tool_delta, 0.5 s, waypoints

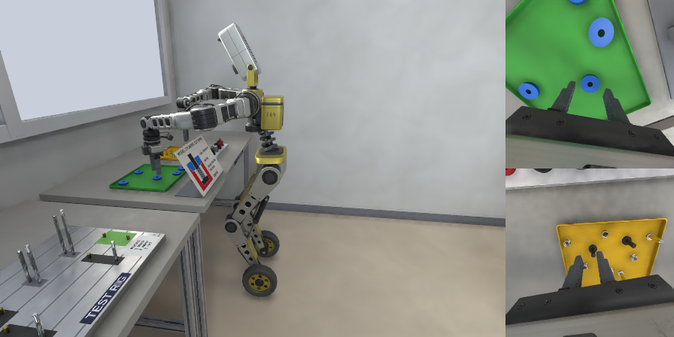R -394 365 1520, 1 100 0, 3 0 -100, 26. L -425 400 1080, 0 100 0, 60 0 -80, 52. Base. Camera 449, 0 34 94, 100 0 0

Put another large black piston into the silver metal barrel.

R489506518500499499500 L500500500
